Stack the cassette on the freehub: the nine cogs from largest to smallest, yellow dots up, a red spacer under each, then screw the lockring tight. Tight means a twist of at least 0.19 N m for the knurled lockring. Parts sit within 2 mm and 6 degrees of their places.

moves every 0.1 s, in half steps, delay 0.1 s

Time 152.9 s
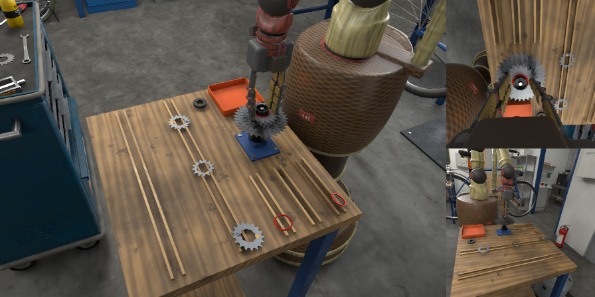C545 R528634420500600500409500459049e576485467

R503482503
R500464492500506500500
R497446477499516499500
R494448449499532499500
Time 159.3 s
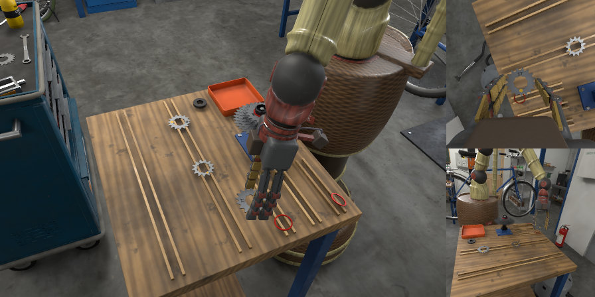C545 R520642358484598491486507599072e568503430

R514448609507484490500
R515454613508484491500
R515462616507484493500
R515470619507482493500
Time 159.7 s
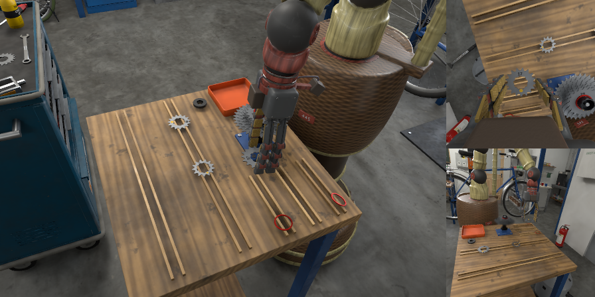C545 R523632379490599494475504597072e571492447

R517478620508484491500
R517484620508486491500
R514492612507488493500
R512496599506490494500
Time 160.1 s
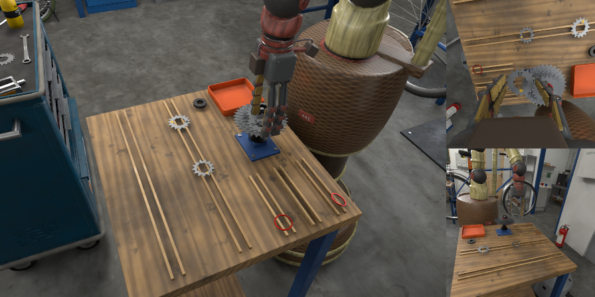C545 R526628403496600496465502594072e576485461

R511504580507492496500
R508508564506494497500
R505512541504496499500
R503510523
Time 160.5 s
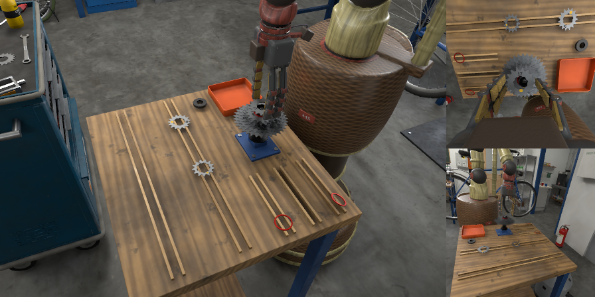C545 R528629418499600499460501592072e579483469

hold
R503500506501500499500
hold
hold
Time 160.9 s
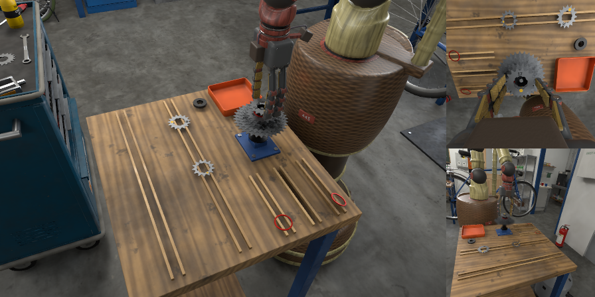C545 R528630419500600500459500591072e578483469

hold
R497496503
hold
R497500503
R500506503
R500508503
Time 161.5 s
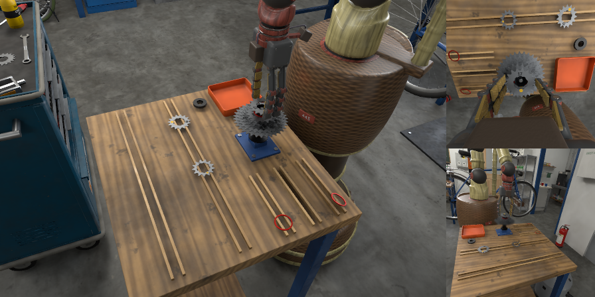C545 R528631419500600500459500591072e578483469

R500508503
R500506503
R501508504
R503510503
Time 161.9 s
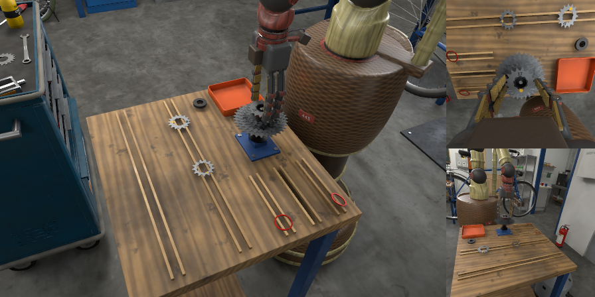C545 R528633419499600500459500591072e577484468

R503508503
hold
hold
R501498504
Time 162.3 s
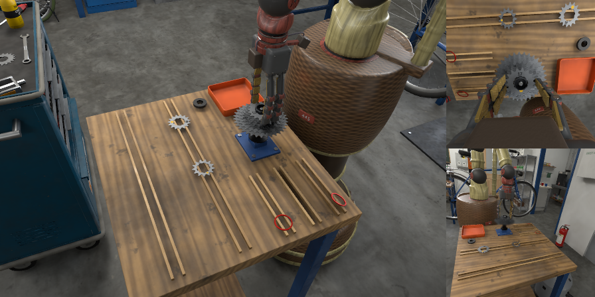C545 R528635419499600500460500591072e576484467

hold
R503498503500500500514
R501498501500500500509
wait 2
R500496503
